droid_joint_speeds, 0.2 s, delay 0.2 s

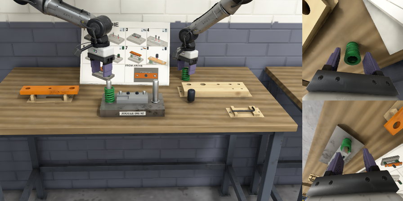R joints -47 17 -45 117 -24 -74 109, -29 -79 161, 0 0 -100, -86 -52 0, 53. L joints -9 49 -119 83 -41 -49 -108, -208 366 52, 0 0 -100, -93 -36 0, 62. Torso joints 710. Base. Camera 1181 -300 636, -85 30 -44, 32 95 2

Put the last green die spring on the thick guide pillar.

[0.13, 0.60, -0.44, 0.03, -0.03, 0.16, -0.86, 0.14, 0.00, 0.00, 0.00, 0.00, 0.00, 0.00, 0.00, 0.77, -0.002, 0.000, 0.000, 0.00]
